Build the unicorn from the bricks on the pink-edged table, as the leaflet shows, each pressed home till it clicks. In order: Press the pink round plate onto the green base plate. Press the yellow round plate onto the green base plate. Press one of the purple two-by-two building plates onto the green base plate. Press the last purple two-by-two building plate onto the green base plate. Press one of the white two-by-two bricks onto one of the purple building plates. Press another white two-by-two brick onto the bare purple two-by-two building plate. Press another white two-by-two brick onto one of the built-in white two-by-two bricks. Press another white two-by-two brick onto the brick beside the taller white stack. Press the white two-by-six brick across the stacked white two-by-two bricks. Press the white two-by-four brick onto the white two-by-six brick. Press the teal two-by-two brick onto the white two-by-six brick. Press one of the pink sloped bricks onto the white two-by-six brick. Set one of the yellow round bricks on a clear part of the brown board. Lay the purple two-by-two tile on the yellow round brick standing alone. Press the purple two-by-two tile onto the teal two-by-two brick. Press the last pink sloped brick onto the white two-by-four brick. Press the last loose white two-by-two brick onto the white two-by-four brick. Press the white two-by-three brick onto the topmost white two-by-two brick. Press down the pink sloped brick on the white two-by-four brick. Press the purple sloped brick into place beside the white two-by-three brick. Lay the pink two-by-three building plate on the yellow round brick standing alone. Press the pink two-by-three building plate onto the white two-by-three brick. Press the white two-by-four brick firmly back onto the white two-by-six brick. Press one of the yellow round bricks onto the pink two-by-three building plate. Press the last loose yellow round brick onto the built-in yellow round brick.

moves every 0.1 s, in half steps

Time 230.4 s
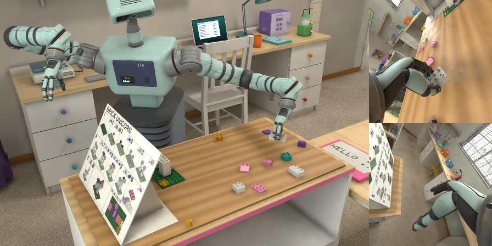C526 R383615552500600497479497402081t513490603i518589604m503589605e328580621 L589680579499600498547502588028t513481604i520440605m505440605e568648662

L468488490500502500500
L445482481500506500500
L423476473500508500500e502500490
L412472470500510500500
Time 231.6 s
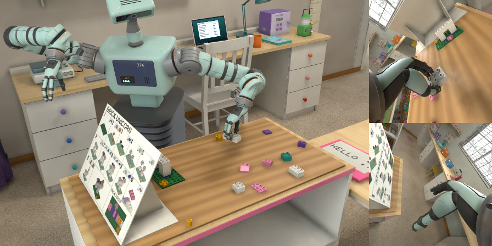C526 R383615552500600497479497402081t513490603i518589604m503589605e328580621 L537667559500600499567501575028t513481604i520440605m505440605e574642643

L406482466501516502500
L405486468500514503500e499480418
L404488466498514501500t501493499m500503500e492484413
L405490465498514501500
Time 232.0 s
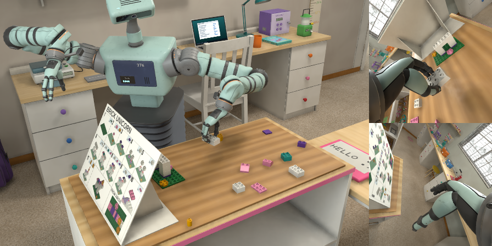C526 R383615552500600497479497402081t513490603i518589604m503589605e328580621 L516665551500600500574500567028t513481604i520440605m505440605e574636625

L405492465498514501500
L406494466498514501500e468498406
L406494466498514501500e457520408
L405496465498512501500e447530409
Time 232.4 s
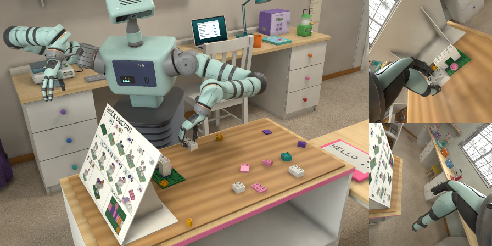C526 R383615552500600497479497402081t513490603i518589604m503589605e328579621 L498665544500600500580500560028t513481604i520440605m506440606e567634605

L406498466498510501500e439534415
L416502471498508501500
L431506477498508501500
L456512485
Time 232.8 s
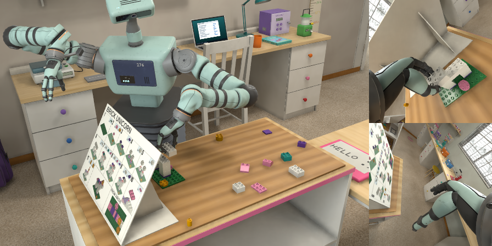C526 R383615552500600497479497402081t513490603i518589604m503589605e328579621 L478666536500600500585500553028t513481604i520440605m506440606e555640589

L478512492
L492506499
L497500503498500501500
hold
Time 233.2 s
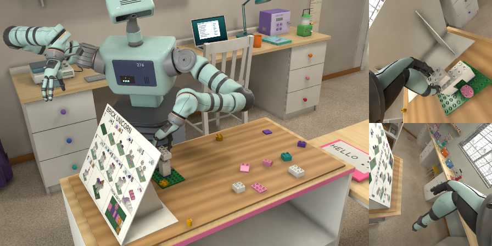C526 R383615552500600497479497402081t513490603i518589604m503589605e328579621 L475668535499600500585501552028t513481604i520440605m506440606e553643588

hold
L500506500496500501500
L500516500493502501500
L498516501494502500500
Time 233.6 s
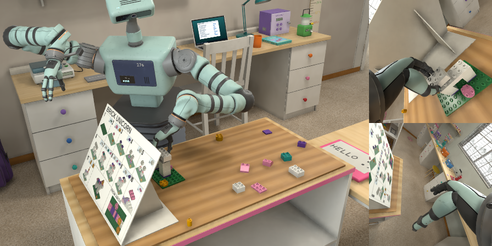C526 R383615552500600497479497402081t513490603i518589604m503589605e328579621 L475670535499600497585503552028t513481604i520440605m506440606e553644589

L498514501
L498510501
L500506503
hold
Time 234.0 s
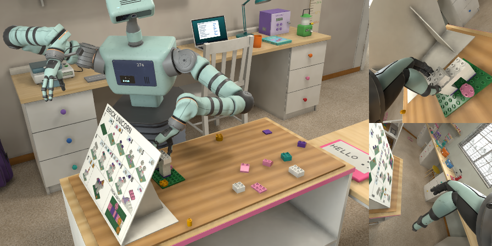C526 R383615552500600497479497402081t513490603i518589604m503589605e328579621 L474673535499600496586503552028t513480604i520440605m506440606e553646589

hold
hold
L500494503
L501488502
L503488503
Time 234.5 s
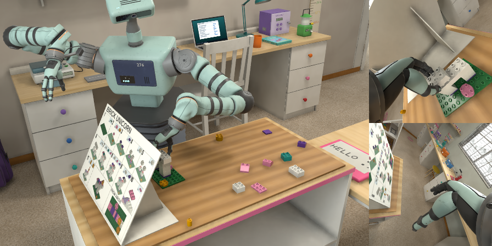C526 R383615552500600497479497402081t513490603i518589604m503589605e328579621 L475672535499600496586503552028t513481604i520440605m506440606e553645589

L504494505
L503502503
L500508503
L500506503
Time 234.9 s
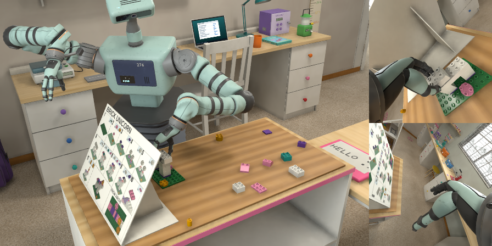C526 R383615552500600497479497402081t513490603i518589604m503589605e328579621 L475673535499600496586503552028t513481604i520440605m506440606e553646590

hold
hold
L500502503t502487497i499506499m499506498
L501504502t503478493i499510498m499511496
L501506502t503474491i499512497m499513495
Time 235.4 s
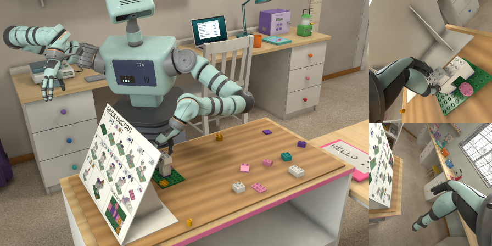C526 R383615552500600497479497402081t513490603i518589604m503589605e328579621 L475673535499600496586503552026t513479604i520441605m505441605e553646590

L500510503t503474490i499513496m500513495
L498516501t503474491
L498518501
L500516503i499512497
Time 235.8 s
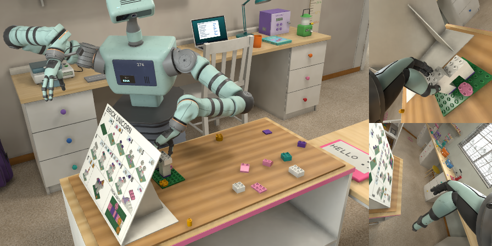C526 R383615552500600497479497402081t513490603i518589604m503589605e328579621 L475674535499600496585503552026t513479604i520441604m506441604e553647590

hold
hold
hold
L501506502t502480494i498509498m499510497
L501498502t500493499i499503500m500503500
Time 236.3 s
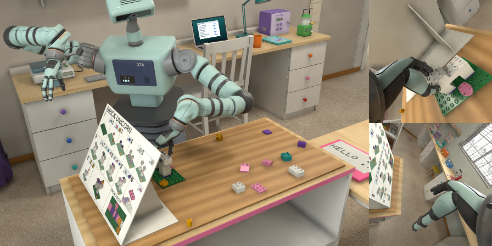C526 R383615552500600497479497402081t513490603i518589604m503589605e328580621 L475674535499600496585503552026t513480604i520441605m505441604e553647590

L500494500t500501500i500499500m500499500
L500492500t500501500
L500484503t500501500i501498500m500498500
L502472506t500502500i500498500m500498500e499494496
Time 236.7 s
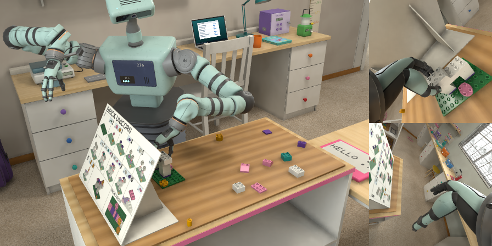C526 R383615552500600497479497402081t513490603i518589604m503589605e328579621 L475673535499600496586503552030t513482604i520439605m506439605e553645590

L516460507500498500500t500506500i500494500m500494500
L533456509500494500500t500504500i500497500m500497500
L564466514500486500500t500504500i500497500m500497500
L594480518500480500500
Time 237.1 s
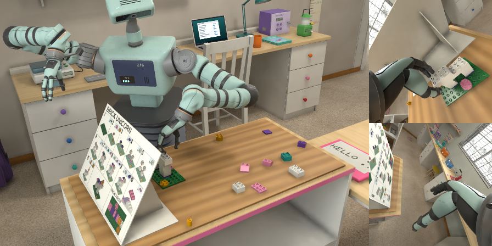C526 R383615552500600497479497402081t513490603i518589604m503589605e328579621 L483665537499600496582503556039t513486604i521435605m506435605e560639594

L605490522501476502500e558464579
L606496523501472502500e551466583
L606498521502468499500e544476586
L606500521502466499500e532490585
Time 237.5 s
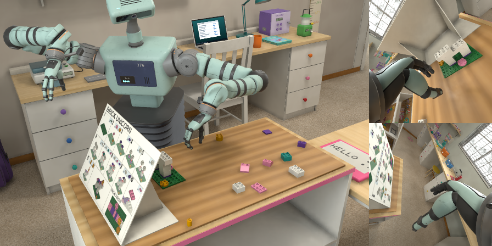C526 R383615552500600497479497402081t513490603i518589604m503589605e328580621 L506664541499600496569504572041t513488604i521434605m506434605e571632613

L605502522502464499500e523500580
L606504523502464499500e515512577
L607506522502464499500e509518573
L606510521502462499500e504520567
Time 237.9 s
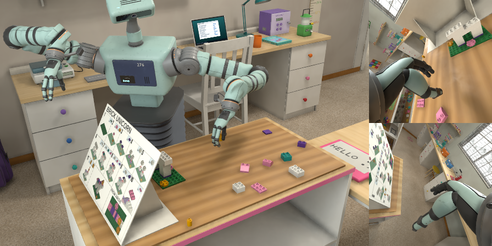C526 R383615552500600497479497402081t513490603i518589604m503589605e328579621 L530665545499600496548504588041t513488604i520434605m506434605e575634631

L606514521502462499500e500522562
L606516521502462499500e497520555
L605522522502462499500
L605522522502462499500
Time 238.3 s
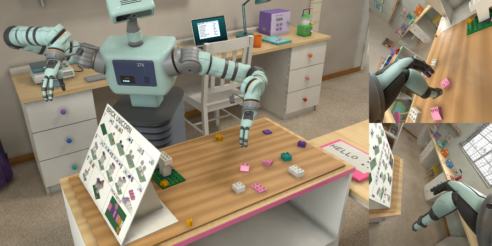C526 R383615552500600497479497402081t513490603i518589604m503589605e328579621 L553669549499600497521503598041t513488604i520434605m506434605e574639644

L605524522500464497500
L605526522499466498500
L603526523500470500500e490522522
L600526523502472499500e490522513
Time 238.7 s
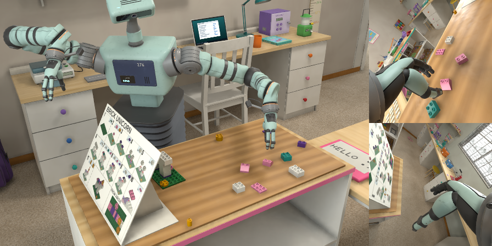C526 R383615552500600497479497402081t513490603i518589604m503589605e328579621 L576675554499600497497503600041t513488604i520434605m506434605e573643651

L589526519502476499500
L574522516499482498500
L550518513500488497500
L528514508
